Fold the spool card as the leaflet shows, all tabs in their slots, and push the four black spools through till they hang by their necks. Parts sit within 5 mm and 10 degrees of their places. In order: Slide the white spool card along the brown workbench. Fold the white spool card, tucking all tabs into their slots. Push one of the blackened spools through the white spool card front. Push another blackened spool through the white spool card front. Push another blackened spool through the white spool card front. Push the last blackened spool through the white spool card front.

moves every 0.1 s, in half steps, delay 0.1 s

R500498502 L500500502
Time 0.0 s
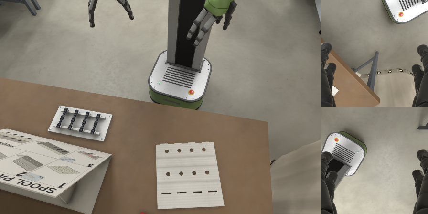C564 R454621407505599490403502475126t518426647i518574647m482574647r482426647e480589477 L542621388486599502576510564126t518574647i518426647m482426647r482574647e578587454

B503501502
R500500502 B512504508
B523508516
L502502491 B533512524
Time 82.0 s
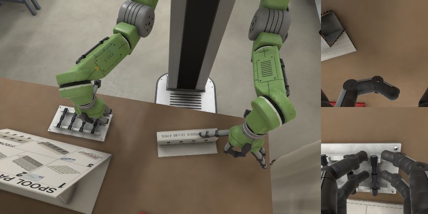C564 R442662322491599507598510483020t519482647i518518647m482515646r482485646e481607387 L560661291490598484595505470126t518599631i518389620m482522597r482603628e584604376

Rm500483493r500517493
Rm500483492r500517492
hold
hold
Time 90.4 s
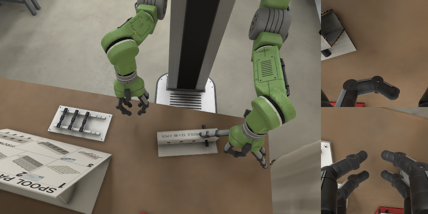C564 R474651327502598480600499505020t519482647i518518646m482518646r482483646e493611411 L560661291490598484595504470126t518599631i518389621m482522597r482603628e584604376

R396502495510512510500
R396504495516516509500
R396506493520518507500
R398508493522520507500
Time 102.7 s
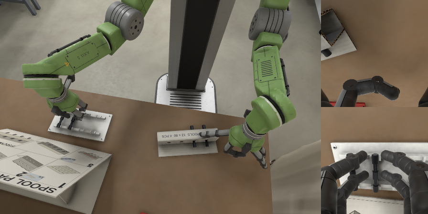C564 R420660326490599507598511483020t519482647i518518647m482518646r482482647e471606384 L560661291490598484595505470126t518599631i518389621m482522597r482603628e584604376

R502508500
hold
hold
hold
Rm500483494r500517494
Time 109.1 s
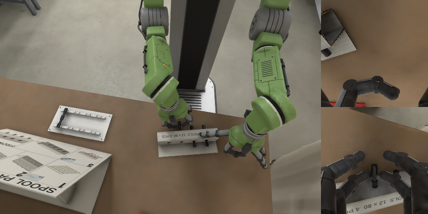C564 R517661321525597505596474508026t519479647i518521647m482516645r482483646e495614393 L560661291490598484595505470126t518599631i518389621m482522597r482603628e584604376

R477506529r500497501
R472508503e496496506
R482508485e496494488
R495504480e499496480
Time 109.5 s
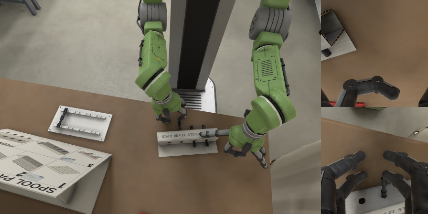C564 R512663326526597505596474508026t519479647i518521647m482520646r482480647e494615399 L560661291491598484595504470126t518599631i518389621m482522597r482603628e584604376

R501500478500500500500m500501500e501498478
R503498480e501496480
R502498488e500498488
Re500500496
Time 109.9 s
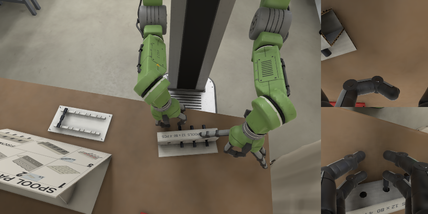C564 R512663321526597505596474508026t519479647i518521647m482521646r482480647e494614394 L560661291490598484595505470126t518599631i518389621m482522597r482603628e584604376

hold
R500498500
R500496504t500503500i500497500m500498500r500502500
R499488518t500503499i500495499m500496499r500505499
R493476530t500510497i500485495m500486496r500515495
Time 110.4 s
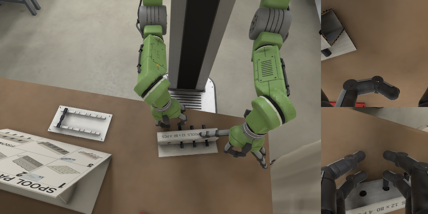C564 R512663321526597505596474508025t519480647i518521647m482521646r482480647e494614394 L560661291490598484595505470126t518599631i518389621m482522597r482603628e584604376

R471462531494502504500t500516493i500477490m500477491r500523490
R447454524488502508500t500500501i500500501m500501501r500500501
R425466516484502511500t500492503i500510504m500510504r500489504
R408482507480502513500i500513505
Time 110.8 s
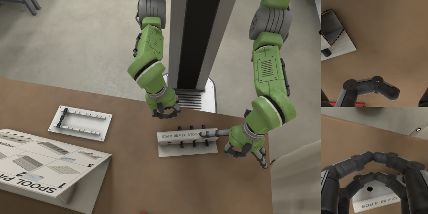C564 R505655327523597499597477509000t519491643i518505642m482507642r482494642e493613402 L560661291490598484595505470126t518599631i518389621m482522597r482603628e584604376

R400488505479504515500t500496501
R398490505483504515500
R398492505488506514500
R398496503492508514500
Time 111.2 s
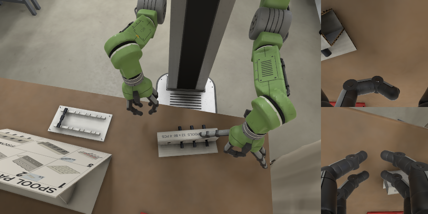C564 R484652328513598484599488509019t519482646i518518646m482518646r482482646e492613409 L560661291490598484595505470126t518599631i518389621m482522597r482603628e584604376

R398498501498508512500
R396500501504508512500
R398502501508510510500
R398502501510512510500
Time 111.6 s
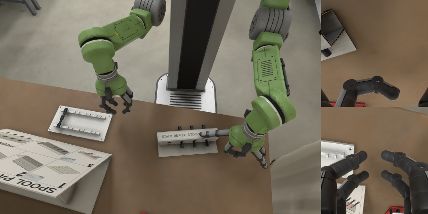C564 R461651328505598481600496503020t519482646i518518646m482518647r482482646e490613406 L560661291490598484595505470126t518599631i518389621m482522597r482603628e584604376

R396502501512512510500
R396504501514512508500e457478453 Le496508508
R398506499516512509500
R398506499516512509500
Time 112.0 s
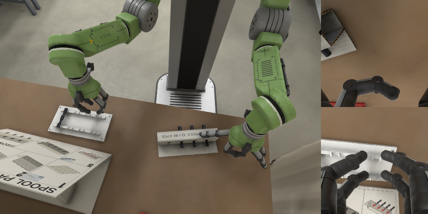C564 R438652328498599490600502494020t519482646i518518646m482518647r482482646e481609396 L560661291490598484595505470126t518599631i518389621m482522597r482603628e584604376

R400506499516514509500
R406504499516512509500
R424502500512510506500
R448500500508508504500
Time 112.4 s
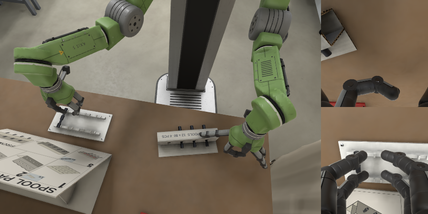C564 R416654328493600503599508486020t519482646i518518646m482518647r482482646e470604385 L560661291490598484595505470126t518599631i518389621m482522597r482603628e584604376

R474500501504504504500
hold
hold
hold
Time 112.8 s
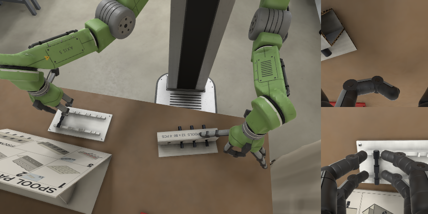C564 R409654328491599507598510483020t519482646i518518646m482518647r482482646e465602382 L560661291490598484595505470126t518599631i518389621m482522597r482603628e584604376

R502512500
R502524500
R502526500
R502522500
